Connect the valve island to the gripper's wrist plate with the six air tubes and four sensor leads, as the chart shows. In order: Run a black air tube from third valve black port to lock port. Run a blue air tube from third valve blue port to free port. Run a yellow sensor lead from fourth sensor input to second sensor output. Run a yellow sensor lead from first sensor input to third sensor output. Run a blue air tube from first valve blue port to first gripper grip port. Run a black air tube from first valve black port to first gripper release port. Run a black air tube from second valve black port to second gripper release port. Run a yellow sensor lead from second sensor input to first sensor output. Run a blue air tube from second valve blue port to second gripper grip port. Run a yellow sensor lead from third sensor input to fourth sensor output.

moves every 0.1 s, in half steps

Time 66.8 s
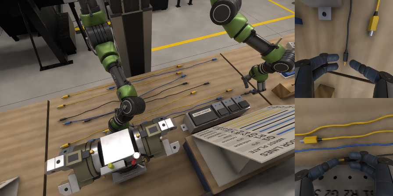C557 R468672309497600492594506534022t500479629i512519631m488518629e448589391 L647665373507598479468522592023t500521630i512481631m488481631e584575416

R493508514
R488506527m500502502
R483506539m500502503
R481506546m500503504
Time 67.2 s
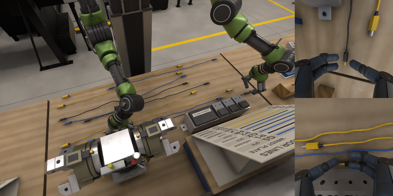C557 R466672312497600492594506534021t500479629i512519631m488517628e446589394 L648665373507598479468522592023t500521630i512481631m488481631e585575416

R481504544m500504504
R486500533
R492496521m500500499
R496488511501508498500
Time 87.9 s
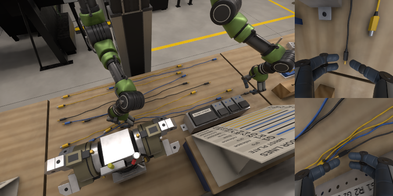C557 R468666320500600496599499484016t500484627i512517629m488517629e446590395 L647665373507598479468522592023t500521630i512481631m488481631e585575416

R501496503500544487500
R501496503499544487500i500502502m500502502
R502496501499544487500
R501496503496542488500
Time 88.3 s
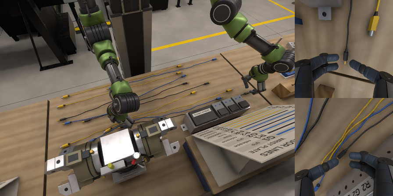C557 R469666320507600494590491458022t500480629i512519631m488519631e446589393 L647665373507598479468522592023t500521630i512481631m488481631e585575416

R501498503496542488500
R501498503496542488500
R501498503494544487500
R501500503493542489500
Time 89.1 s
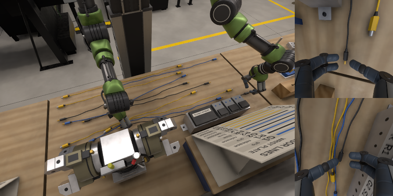C557 R470666321513598483562478425022t500480629i512519631m488519631e443590396 L647665373507598479468522592023t500521630i512481631m488481631e585575416

R499502502
hold
hold
hold
R498512499500514500500t500498500i500501500m500501500 L496510500
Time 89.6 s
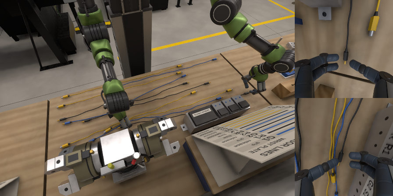C557 R470666321514598483561478424022t500480629i512519631m488519631e443590396 L647665373507598479468522592023t500521630i512481631m488481631e585575416

R500524496500526500500 L494524498
R500530494500536500500 L493532497
R502530494500536500500m500501500 L493532497
R500526496500536500500 L493526497500498500500
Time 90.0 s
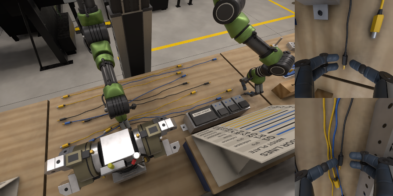C557 R470671320510598481546478414024t500478629i512520631m488520631e444590394 L647670372507598479468522592023t500521630i512481631m488481631e587572414

R499522497500534500500 L492522499
R498516499501524498500 L494514500
R500512500t500504501i500496500m500495500 L496510500t500496500i500504500m500504500
R501512498499504497500i500495500 L496508500t500496500i500505500m500505500
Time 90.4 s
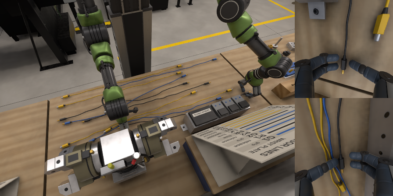C557 R470673319507598480532479408022t500480627i512520631m488520631e445589392 L646673372507598480467522592020t500519629i512482631m488482631e589570412

R502512494i500495500m500495500 L498508499t500496501i500505500m500505500
Rt500496502i500495500m500495500 Lt500497501i500505500m500505500
R503510493498500499500i500495500m500495500 Lt500497502i500505500m500505500
Rt500496502i500495500m500495500 Lt500497502i500505500m500505500
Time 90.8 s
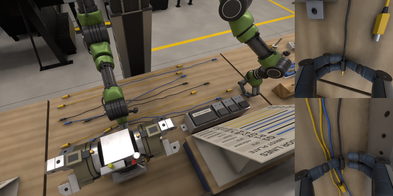C557 R470674319507598480531479408015t500481627i512513631m488513631e445589391 L646674372507598480467522592008t500513628i512488631m488487631e591568411

Ri500495500m500495500 L498504499t500502502i500505500m500499500
R501510498t500497503i500495500m500495500 Lt500501501i500501500m500501500
Ri500495500m500495500 Lt500498499i500502498m500503498
Ri500495500m500494500 Li500502498m500504498
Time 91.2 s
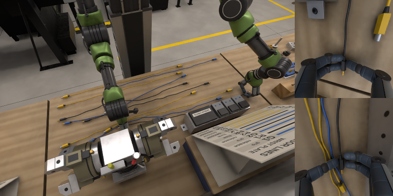C557 R470674319507598480531479407010t500480627i512508631m488508631e445589391 L646674372507598480467522592006t500512628i512490631m488488631e591568411

Ri500495500m500494500
Rt500497503i500495500m500494500 L497502501
R501506498t500499502i500498499m500498499 L497498501
R501504498t500501501i500498498m500497497 L497496501
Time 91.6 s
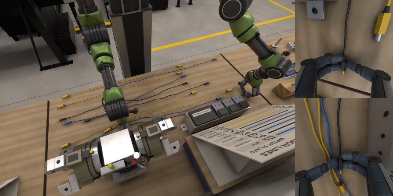C557 R470674319507598480531479407006t500480627i512503631m488503632e445589391 L646674372507598480467522592006t500512628i512490630m488488630e590569411

R500500500t500502501 L496492500
R502494501m500498498 L495486502
R501486503 L495480502
R499482504t500502500i500499499m500498499 L496478505t500497499i500502499m500503499
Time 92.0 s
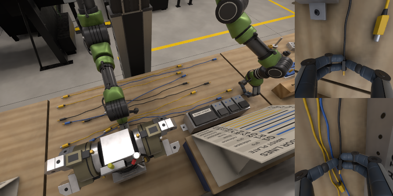C557 R471673318507598480531478408005t500480628i512502629m488503630e445589392 L646672372507598480467522592005t500512628i512491630m488489630e588572413

R498480506t500503499i500498499m500497498 L496478505
R498484506t500504499i500497499m500496498 L496482505i500503499m500504499
R499488504 L497488503t500496498i500504498m500504498
Rt500505498i500496498m500495497 Lm500505498
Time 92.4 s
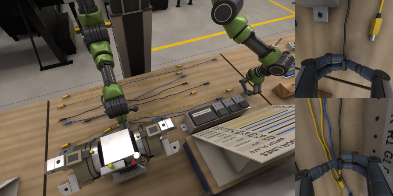C557 R471670319507598479532478408004t500481628i512502630m488503630e444590394 L646669372507598479467522592004t500511628i512491630m488490631e585574415

Rt500505498m500494497 Lt500495497m500505497
Rt500506498i500495497 Lt500495497i500505497m500506497
Rm500493496 Lt500494497
Rt500507497i500494496 Li500506497m500507496
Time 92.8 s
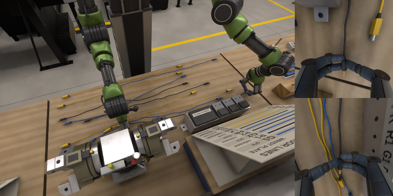C557 R471670319507598479532478408003t500482628i512502630m488502631e444590394 L646669372507598480467522592003t500510628i512491630m488490631e585574415

R497498503i500493496m500492495 L496496505t500494497
R495492513500496500500 L487490517500504500500
R493484525500492500500t500508497i500492495m500491494 L476482531500508500500t500493497i500507496m500508495
R493472542498484499500 L456470550500516500500
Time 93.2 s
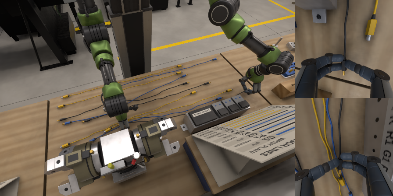C557 R470668321508598479534478408002t500482627i512502631m488502631e443590396 L644668374507598479469522593003t500510627i512491630m488490631e582577418

R494460555494476498500t500509496i500491494m500490493 L439458561500524500500t500492496i500508495m500509494
R498446563489462496500 L417444563500536500500
R503438565485450494500t500509496i500490493m500489492 L404436556502546501500i500509494m500510493
R509438557484442496500 L399436542503552499500
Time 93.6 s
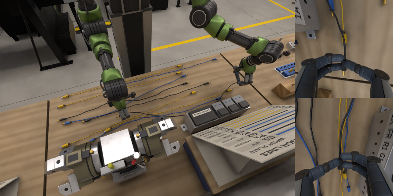C557 R470660331514596476551472419001t500483627i512501631m488502632e439591409 L632659384503598479487522597002t500509627i512491631m488490631e564587431

R515444546487438500500t500510495i500489492m500488491 L402442523504554500500t500491495i500510494m500511493
R520452533490438503500 L405452508504556501500
R525460524494438504500 L410458494504558501500
R528466517498436506500 L413466487502558501500
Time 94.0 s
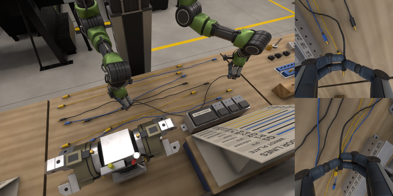C557 R474651338523595477577468445001t500483627i512501631m488502632e434590417 L615650387496598481520519596002t500509627i512491631m488490631e551590440

R531472514500436506500 L415472481502558501500
R533480508503438510500 L416480473502558501500
R535486502507438511500 L417486465503560499500i500511493m500512492
R541496494510440514500 L416496456503562499500
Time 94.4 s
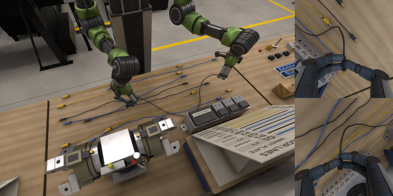C557 R480647339525596488594473478001t500483627i512501631m488502632e435591414 L600646382490598485553518583002t500509627i512491631m488490631e544591445

R545504489513440516500 L418506450503562499500
R547516483514442514500t500509496i500489491m500487490 L421518443500562500500
R549528478512442513500 L423528437500562500500
R550544468509440510500 L427544428500562500500
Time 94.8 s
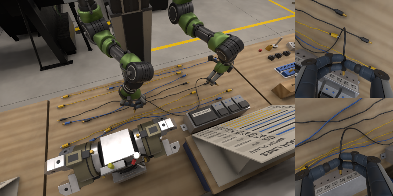C557 R488649337518598503598482512001t500483627i512501631m488502632e442591405 L586649372486599491580516558002t500509627i512491631m488490631e543591446

R551558461504440506500 L432556419501560498500
R546566457501450503500 L449564424500548500500
R536564460500464500500 L467562434498534499500
R524550469498480499500 L483550455498520499500
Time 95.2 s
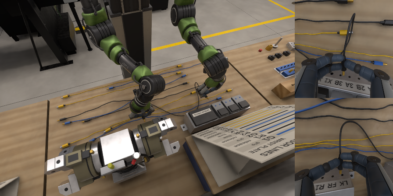C557 R496660329512599511590484541001t500483627i512501631m488502632e450589396 L576660359485599497594515530002t500509627i512491631m488490631e545590438

R514534480498490499500 L493534472498510499500
R506520489t500508497m500487489 L499520487
R502510494 L500510494t500492496m500513491
R501504496
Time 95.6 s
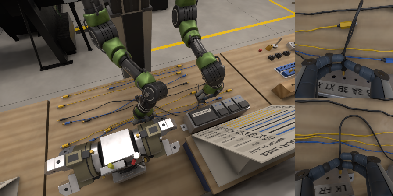C557 R498665326512599511588484546001t500483627i512501631m488502632e452588393 L576665355485599497595515526002t500509627i512491631m488490631e546590434

L501500496
R501500496 L501500496
L501498496
Rt500508498i500488490
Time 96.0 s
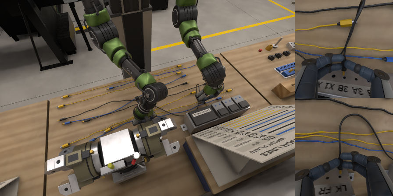C557 R498666326512599511588484545001t500483627i512501631m488502632e453588392 L576665354485599497595515526002t500509627i512491631m488490631e546590433

hold
hold
hold
hold
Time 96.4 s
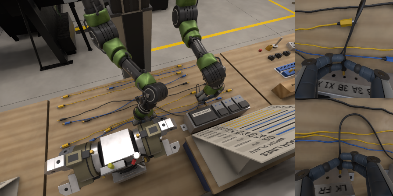C557 R499666326512599511588484545002t500482628i512501631m488502631e453588392 L576665354485599497595515526002t500509627i512491631m488490631e546590433

R501496498500502500500 L501502496504500501500
R501494496499504502500 L505504493507498503500t500493497i500511492
R502494494 L506504489
L505502491504498501500
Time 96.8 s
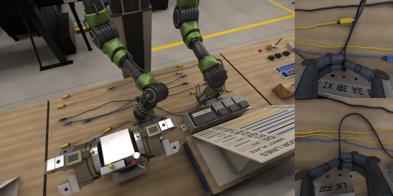C557 R499665325511599510588485544002t500482628i512501631m488502631e454588391 L577665353484599500595515527002t500510627i512491631m488490631e547589430

R500498496 L503500493
R499498497 L502498494
R500498494 L500498494
R503500493 L501498492
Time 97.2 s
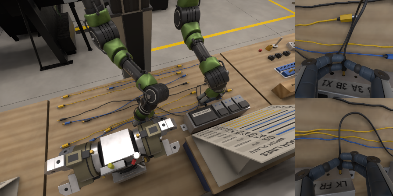C557 R499665324511599510589485544002t500482628i512501631m488502631e454588391 L577665351484599500595515528002t500510627i512491631m488490631e547589428

R503500491 L503498491
R503498491 L503498491
Rm500486488
hold
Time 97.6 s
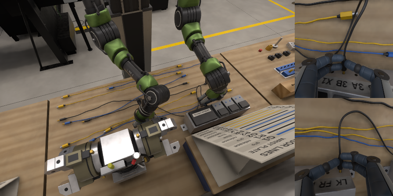C557 R500665323511599511589485544002t500482628i512501631m488502631e455587389 L578666350484599501595515528002t500510628i512491631m488490631e548588426

R501498496
hold
hold
hold
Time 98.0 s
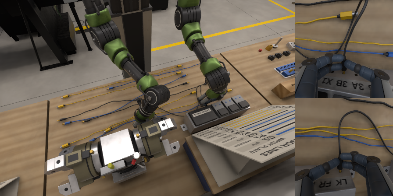C557 R500665322511599511589485544002t500482628i512501631m488502631e455587389 L578666350484599501595515528002t500510628i512491631m488490631e548588426

R505496487t500510496i500487489m500485487 L505498487t500491497i500513491m500514489
R506496477t500512495i500486488m500484486 L508498478t500490496i500513490m500515488
R509496469 L511496470i500514490
R509496469 L511496470
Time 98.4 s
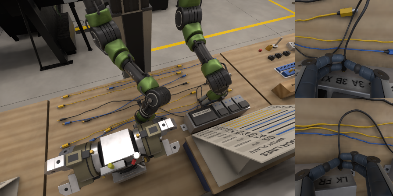C557 R500665321511599511589485544001t500483628i512501630m488502632e457586387 L578666349484599501595515528002t500509628i512491631m488490631e549588424

R511494470m500484485 L511494470m500516488
Rt500514491i500488492m500487490 Lt500487490i500512492m500513492
hold
hold
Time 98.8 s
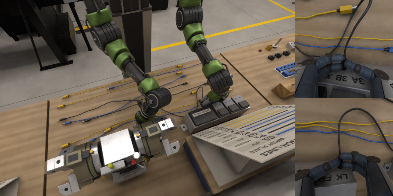C557 R500665319511599511589485543001t500483628i512501631m488502632e458586385 L579665347484599501595515528002t500509627i512491631m488490631e549587421

R503496491 L502496490
R501496498 L499498497
R499498504 L497498501
R498498506t500511493i500490493m500489492 L496498505t500490493i500510495m500511494
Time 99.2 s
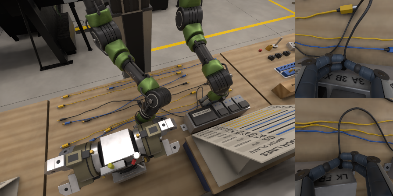C557 R500665319511599511589485543001t500483628i512501631m488502632e457586386 L579666347484599501595515528002t500509627i512491631m488490631e549587423

Rt500504498i500497498m500496498 Lt500496498i500504498m500504498
Rt500499500i500501500m500501500 L497498501t500501500i500499500m500499500
R499498502t500498500i500502500m500502500 Lt500502500i500498500m500498500
R499496502t500496501i500504500m500504500 L497496501t500504500i500496500m500496500
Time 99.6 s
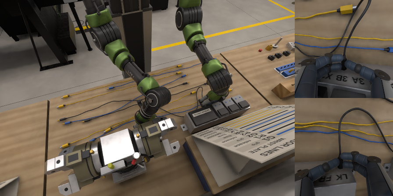C557 R500665320511599510589485544004t500482628i512502631m488504632e457587387 L579665347484599500595515528005t500511627i512490631m488488632e549588424

R499488502t500495500i500505500m500505499 L497488503t500505500i500495500m500495500
R494478504t500495501i500508500m500507499 L497478507t500505501i500495500
R478470509t500493501i500515500m500514499 L502470518499500497500t500506501i500493500m500494499
R455464513497502501500t500497501 L506466530500498496500t500505501m500496499
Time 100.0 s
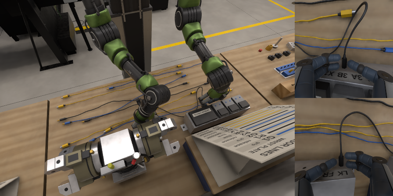C557 R499661320511599510589485544021t500475629i512513631m488513631e455587388 L579662349485599500595515528017t500517628i512483631m488483631e548588426

R425464513494504504500t500500501i500509500 L514464542498498493500t500504501
R400466510493504506500t500504501 L520466550499498491500
R377474503491506507500t500505501 L529472555497498490500
R362480498491506507500t500504500 L534480557498496489500
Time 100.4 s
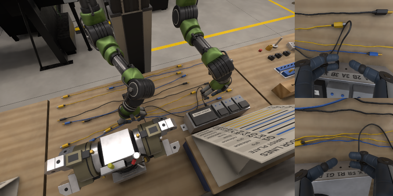C557 R481656321509599506590490542023t500478630i512519631m488519631e447590397 L583656358490599498595510529022t500520629i512481631m488481631e546590434

R353490493490506509500 L538490559499496487500
R350498491490506511500 L541498556499496485500
R350508489490506511500 L544508555499496485500
R351516487488506510500 L544516553499496487500
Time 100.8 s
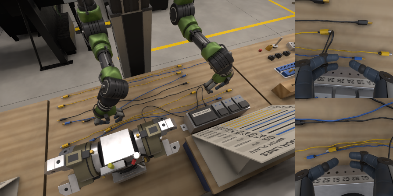C557 R454656319504600500592497539022t500480629i512519631m488519631e440591406 L591656367498600498595502531022t500520629i512481631m488481631e544591442

R354528486488508510500 L543528552499496487500
R360536486490508511500 L539536549499496487500
R386542490492506510500 L532540540498498489500
R415540492493504508500 L523536530499498491500
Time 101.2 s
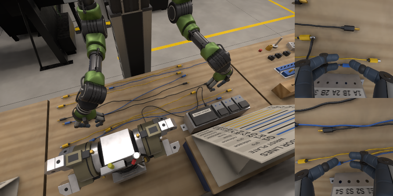C557 R431662317498600494594503535022t500480629i512519631m488519631e438591410 L597663375505600497594496533022t500520629i512481631m488481631e542591447

R450530496 L514526520
R473518498 L508516512500498496500
R489508500 L504508506
R496502500
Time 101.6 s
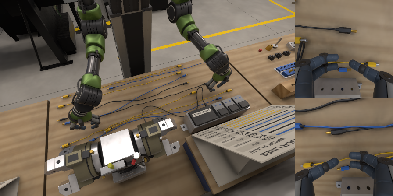C557 R426665316497600493594505534022t500480629i512519631m488519631e439591410 L599666377507600497594494534022t500520629i512481631m488481631e542591448

R499500502499500502500 L499500502
R499500502
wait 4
R502498501 L501500503
hold
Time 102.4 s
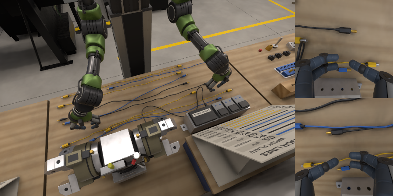C557 R426665316496600492594506534022t500480629i512519631m488519631e439591410 L599666377508600497594494534022t500520629i512481631m488481631e542591448

hold
hold
R502504473 L517504478
R504512444 L534510455
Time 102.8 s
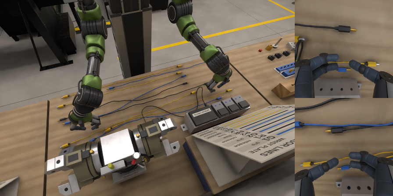C557 R427666314496600492594506534022t500480629i512519631m488519631e439591409 L601666375508600496594494534022t500520629i512481631m488481631e542591447

R505520423 L546518438
R505526423 L546526440
R505526446 L532526459
R503522474 L517524478
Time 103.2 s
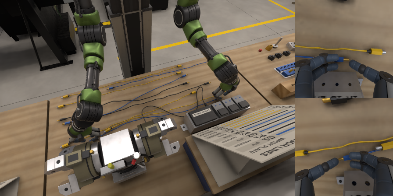C557 R428671301496600493594506534022t500480629i512519631m488519631e440590395 L608671365507600497594494534022t500520629i512481631m488481631e549590435

R500516494 L504518495
R499512502 L499512504
R498506506 L497506507
R497504507 L497504509
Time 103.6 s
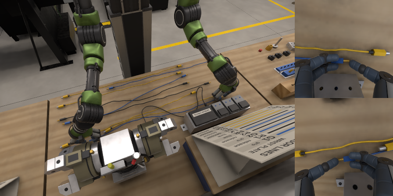C557 R428673301496600492594506534022t500480629i512519631m488519631e440589393 L608673365508600496594494534022t500520629i512481631m488481630e550589433

R496502511 L495502513
R494500515 L493502519
R496500516m500500499 L492500521
R498496512 L494498517
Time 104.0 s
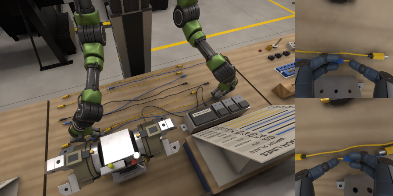C557 R427673303496600493594506534022t500480629i512519631m488519630e440590395 L607673368508600496594494534022t500520629i512481630m488481630e548590436

R499488508501506498500 L496490511499494502500
R500480504501516498500m500500501 L496482505499484504500
R503476503502528494500 L497478501498472506500
R504478501502536494500 L496480499500462506500
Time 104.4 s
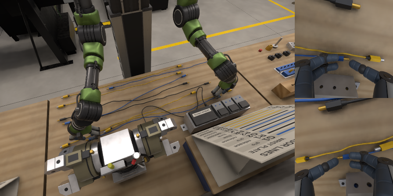C557 R427670304498600493597504524022t500480629i512519631m488519631e440590395 L606670368506600496590497544022t500520629i512481631m488481631e548590436

R504484501503540493500 L496484499499458508500
R505488504503542491500 L496488499497456507500
R505490504503542491500 L496490500497456507500
R505490504502544490500 L495492502497454507500
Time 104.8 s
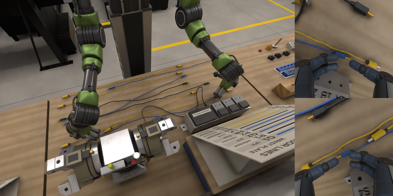C557 R428668304501600495600499498022t500480629i512519631m488519631e440589391 L606668368502600496575501567022t500520629i512481631m488481631e551589432

R504494506501544492500 L493492502495454507500
R504496506501544492500 L492494504495454507500
R504496506502542490500 L495496502495456507500
R502496505502542490500 L495496502495456507500
